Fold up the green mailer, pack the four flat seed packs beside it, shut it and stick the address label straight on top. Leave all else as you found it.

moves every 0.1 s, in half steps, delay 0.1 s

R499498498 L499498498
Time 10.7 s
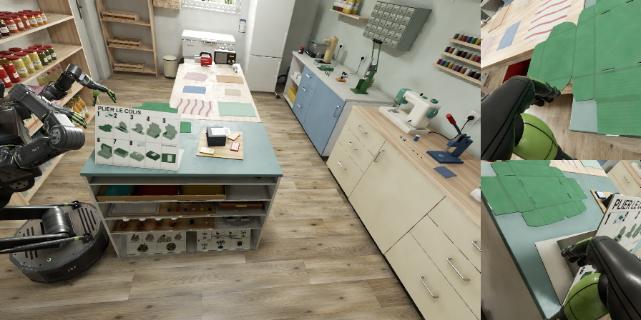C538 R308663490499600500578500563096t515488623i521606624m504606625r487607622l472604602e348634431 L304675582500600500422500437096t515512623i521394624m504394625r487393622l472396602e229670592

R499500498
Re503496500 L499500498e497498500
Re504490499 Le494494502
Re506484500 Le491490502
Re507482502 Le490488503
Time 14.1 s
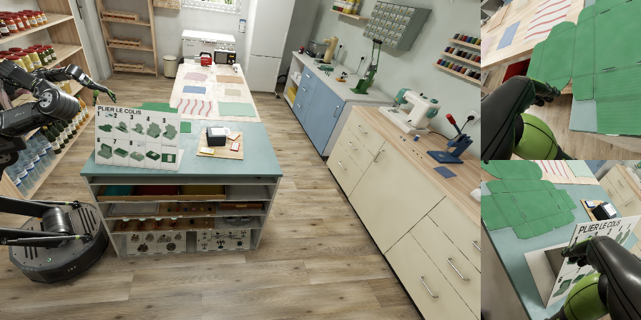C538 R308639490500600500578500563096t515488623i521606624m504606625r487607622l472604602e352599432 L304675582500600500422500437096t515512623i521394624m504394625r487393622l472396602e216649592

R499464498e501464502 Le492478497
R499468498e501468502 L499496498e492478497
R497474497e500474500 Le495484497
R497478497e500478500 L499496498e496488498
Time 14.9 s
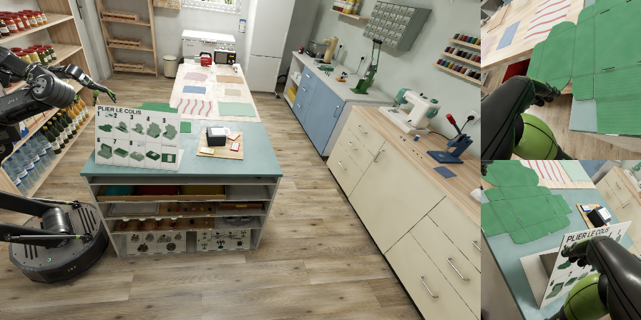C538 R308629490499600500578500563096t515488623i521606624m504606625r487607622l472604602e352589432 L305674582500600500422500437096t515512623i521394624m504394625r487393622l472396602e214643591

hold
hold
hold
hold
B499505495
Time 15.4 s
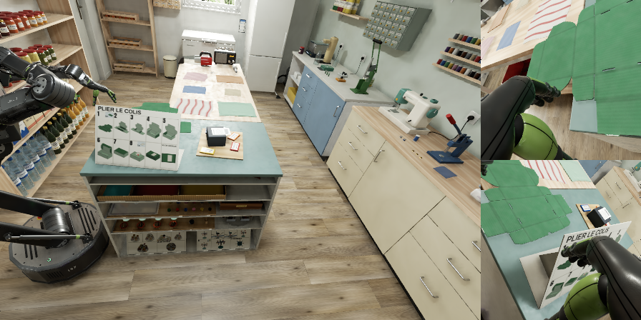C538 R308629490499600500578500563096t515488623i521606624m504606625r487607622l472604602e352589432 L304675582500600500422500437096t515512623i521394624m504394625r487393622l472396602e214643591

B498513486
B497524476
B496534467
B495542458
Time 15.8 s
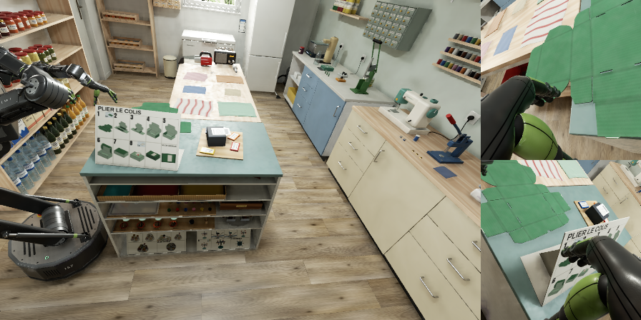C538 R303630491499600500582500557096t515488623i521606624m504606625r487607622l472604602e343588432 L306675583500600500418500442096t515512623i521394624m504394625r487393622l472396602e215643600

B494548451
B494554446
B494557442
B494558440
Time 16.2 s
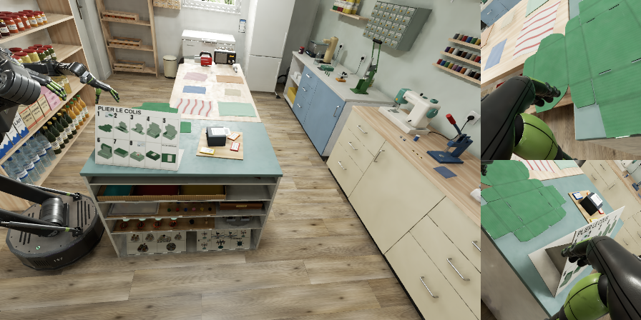C538 R291629496500600500589500545096t515488623i521606624m504606625r487607622l472604602e326589432 L307675587500600500411500454096t515512623i521394624m504394625r487393622l472396602e220643613

B495558441
B495557443
B494552448
B494546453
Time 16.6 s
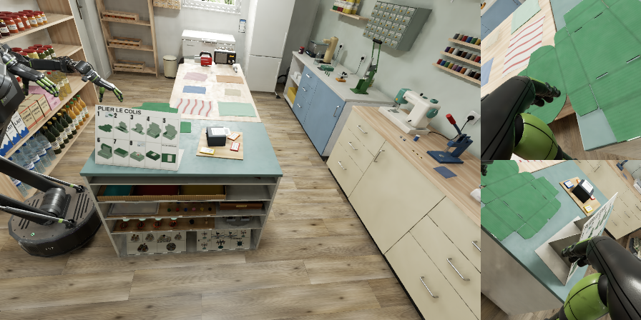C538 R277629507500600500596500527096t515488623i521606624m504606625r487607622l472604602e296589436 L311675593500600500404500473096t515512623i521394624m504394625r487393622l472396602e232643637

B495539460
B497530470
B498521479
B498510489
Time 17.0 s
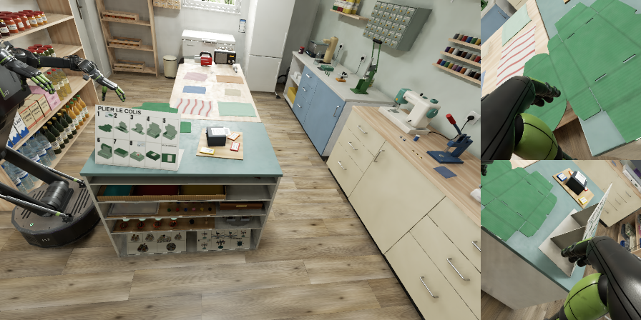C538 R271629513500600500599500517096t515488623i521606624m504606625r487607622l472604602e282589440 L313675595500600500402500482096t515512623i521394624m504394625r487393622l472396602e239643646

hold
hold
hold
hold
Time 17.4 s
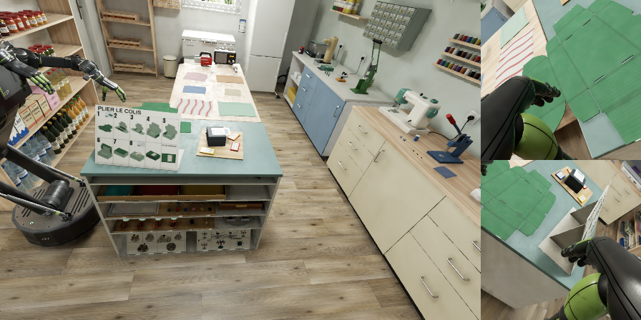C538 R271630512500600500599500516096t515488623i521606624m504606625r487607622l472604602e281589440 L313675594500600500401500483096t515512623i521394624m504394625r487393622l472396602e239643647

R497498505
hold
hold
hold
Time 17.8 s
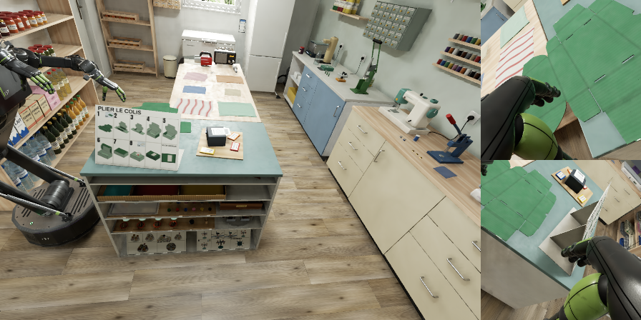C538 R271629513500600500599500517096t515488623i521606624m504606625r487607622l472604602e282589441 L313675595500600500401500483096t515512623i521394624m504394625r487393622l472396602e239643647

Ri500503499m500499500r500499500l500499500
Ri501507497m500486501r500491501l500491505
Ri502506498m500485501r499485503l497488506
Ri503506498m499488502r496485502l497487505
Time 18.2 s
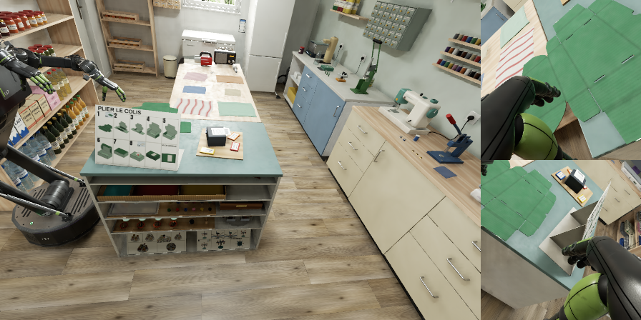C538 R271629512500600500599500517096t515488623i522610622m504595626r487598623l471597606e282589441 L313675594500600500401500483096t515512623i521394624m504394625r487393622l472396602e239643647

Ri502506497m499486499r496485501l497487505
Ri501506497m500486499r499485500l498487504
Rm501486498r501486499l499487503
Ri501506497m501486497r502486498l500487502
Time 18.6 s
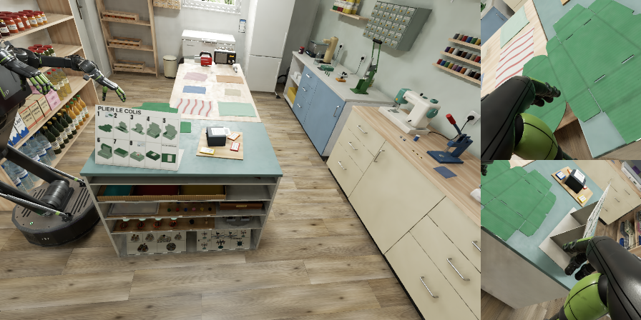C538 R271629512500600500599500517095t515488623i524617619m504578625r484578624l468578612e282589441 L313675594500600500401500483096t515512623i521394624m504394625r487393622l472396602e239643647

Ri501505497m501487496r502486497l502487501
Ri500505497m501487496r502487497l504488500
Ri500505497m500488495r502487496l505488499
Ri500505496m500488494r501487495l505489498
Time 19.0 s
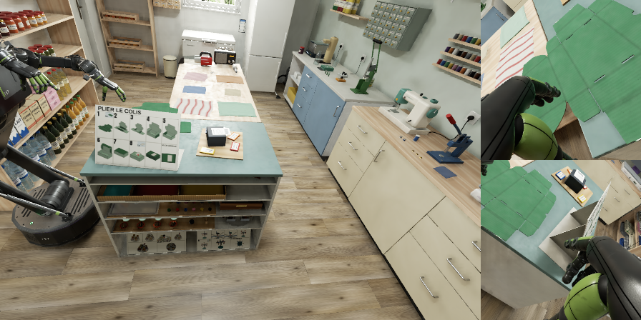C538 R271629512500600500599500517089t515488623i524622616m505561620r487561620l472562613e282589441 L313675594500600500401500483096t515512623i521394624m504394625r487393622l472396602e239643647

Ri501505496m500489493r501488494l505489498
Ri501505496m500489493r502488494l504489497
Rm500490492r502489493l504489496
R496498498m501490492r501490492l503492497
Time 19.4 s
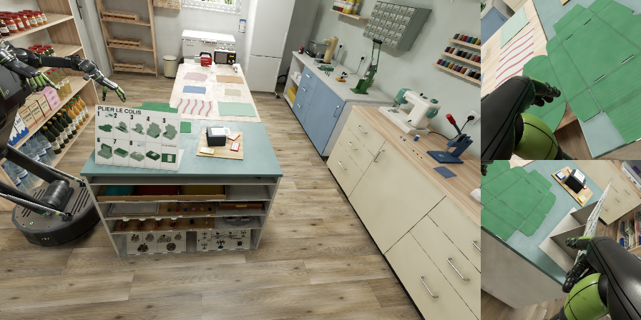C538 R271629512500600500599500517083t515488623i525624615m505546611r489545612l477547609e282589441 L313675594500600500401500483096t515512623i521394624m504394625r487393622l472396602e239643647

Ri500505496m500491491r501490492l503493496
R496496498i500505496m500492491r501491491l503495497
Ri500505496m500492490r501491491l502496497
Ri500505496m500493490r501492491l502497497
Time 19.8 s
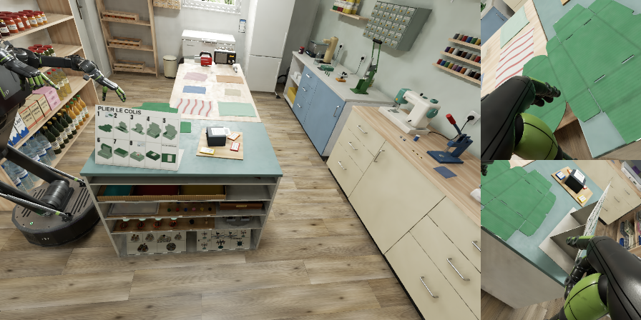C538 R270629512500600500599500517078t515488623i525626614m505535599r490533601l479539605e281588441 L313675594500600500401500483096t515512623i521394624m504394625r487393622l472396602e239643647

Ri501505496m500494490r501493490l502497497
Ri501505496m500495490r501493490l503497497 L509500495500502500500
Ri501505496m501497491r501495490l502497497 L528502487500504500500
Ri500505496m501499493r501497492l502498497 L554504477500506500500
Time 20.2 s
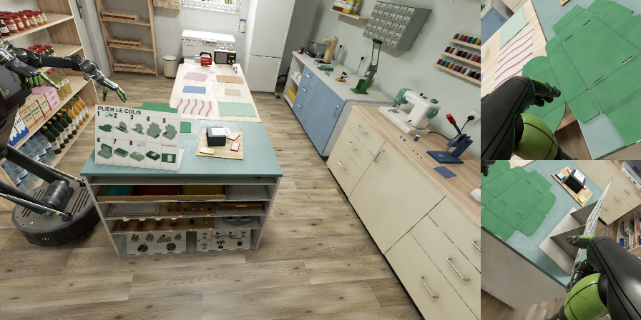C538 R270629512500600500599500517076t515488623i525628612m505528586r492524588l480535601e281588441 L316675593500600500401500484096t515512623i521394624m504394625r487393622l472396602e241643645

Ri500505496m500500495r500499494l502499497 L578506468500510500500
Ri500505496m500501495r500500495l503499497 L585510464502512499500
Ri501505496m500501496r500500495l503498497 L582512467502512499500
Ri501505496m500502496r500501495l503498496 L577514471500512497500
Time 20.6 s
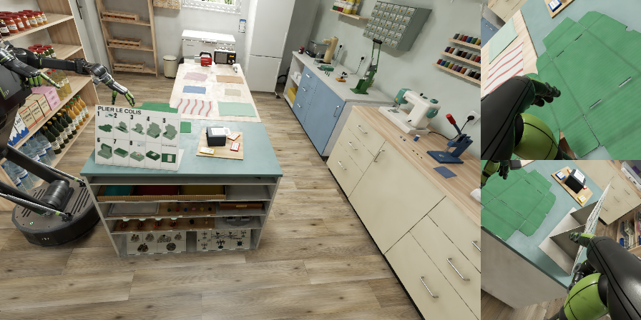C538 R271629512500600500599500517079t515488623i525634608m506529579r492524582l481533597e281588441 L331678587499600500400499491096t515512623i521394624m504394625r487393622l472396602e250644638

Ri501505495m500502496r500501496 L572514473500512497500
Ri500504495m500502496r500501496l503499497 L566516475500512497500
Ri500504495m500502496r500501496l503499496 L560518478500512497500
Ri500505494m500502497r500502496 L554520480500512497500e530494458
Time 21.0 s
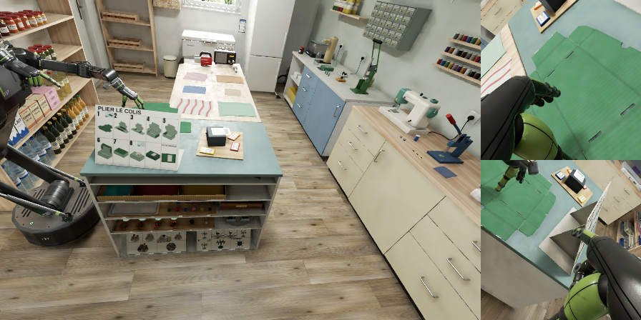C538 R270629512500600500599500517083t515488623i526639601m506532573r492525575l482530593e281588441 L349682581499600500400499502096t515512623i521394624m504394625r487393622l472396602e262645624

Rm500502497r499502497l502499496 L548520485500512497500
Rm500502497r499502497l502499496 L542520491500512497500
Rm500502497r499502497l502499496 L535520491500508497500
Rm500503497r500502497l503499496 L530522495499506498500
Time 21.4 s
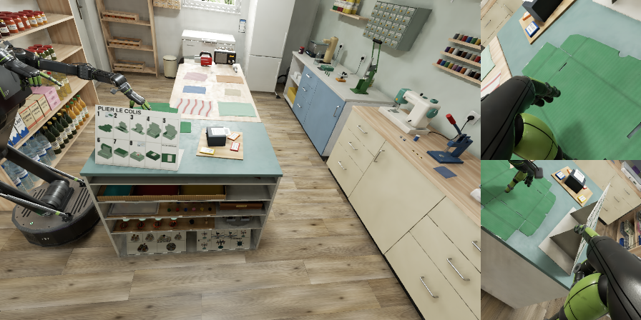C538 R270629512500600500599500517086t515488623i526643597m506534569r491528569l482529589e281588441 L359687579500600501400500510096t515512623i521394624m504394625r487393622l472396602e267644616

Rm500503497r500502497l503499496 L527526498500506500500
Rm500503497r500502497l502499496 L524530498502504499500
Rm500503497r499503497l502499496 L521530497500504497500
Rm500503498r499503498l502499496 L518530500499504498500
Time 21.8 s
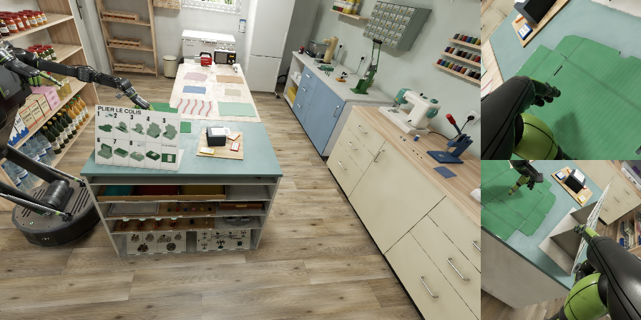C538 R270629512500600500599500517088t515488623i526643597m506539565r491531565l483528584e281588441 L365694578500600501401500514096t515512623i521394624m504394625r487393622l472396602e270645609

Rr499503498l502499496 L516530500500504500500
Rr500503498l502500496 L510528499502504499500
Rr500503497l502500496 L504520502
Rr500503498l502500496 L500512503
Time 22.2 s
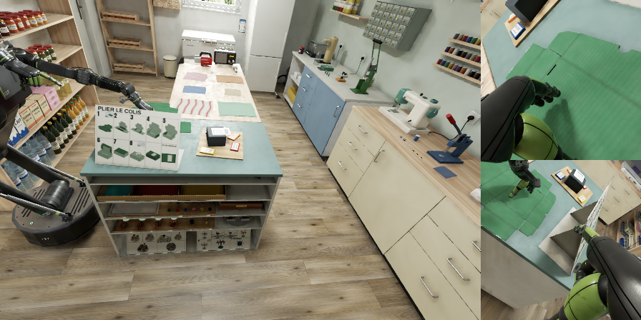C538 R270629512500600500599500517089t515488623i526643597m506540564r491535561l483527580e281588441 L368700578500600501401500517096t515512623i521394624m504394625r487393622l472396602e271646603

Rr499503498l502500496
Rl501500496
Rl501500496
Rl501501496
Rl501501496
Rl501501496
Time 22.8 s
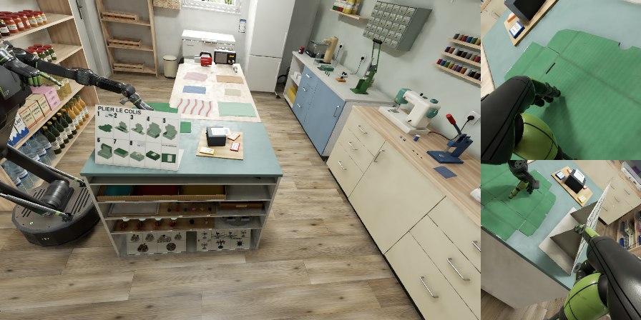C538 R270629512500600500599500517089t515488623i526643597m506540564r490538558l482528573e281588441 L368701578500600501401500516096t515512623i521394624m504394625r487393622l472396602e271647603

Rl501501496 L496494501
Rl501501496
Rl501501496
Rl501501496
Rl501501496
Rl501501497
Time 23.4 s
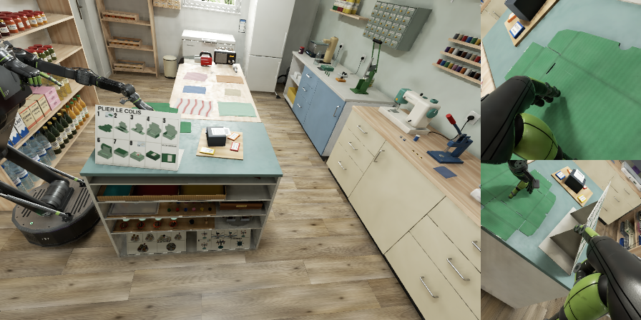C538 R270629512500600500599500517089t515488623i526643597m506540564r490538558l482529566e281588441 L368701578500600501401500516096t515512623i521394624m504394625r487393622l472396602e271647604

Rl501502497 L497502500
Rl501502497 L497504500
Rl500502497 L497506500
Rl500502497 L496506498500502500500
